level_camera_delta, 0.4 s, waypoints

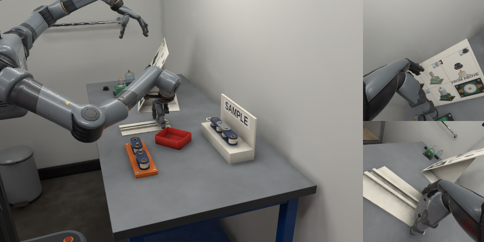R -100 536 1235, 0 100 3, -30 -3 95, 89, tips 17 -6 124, 28 99 125, 6 101 125, -13 40 67. L -229 238 1562, 1 100 0, -94 1 -34, 96, tips 17 13 122, 29 -106 123, 6 -107 125, -18 -107 121. Base. Camera 560, -1 40 92, 100 2 0

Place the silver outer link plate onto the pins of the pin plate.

R500500500500500500470t500512500i499495500m500487500r500500500 L500500500 B500500500
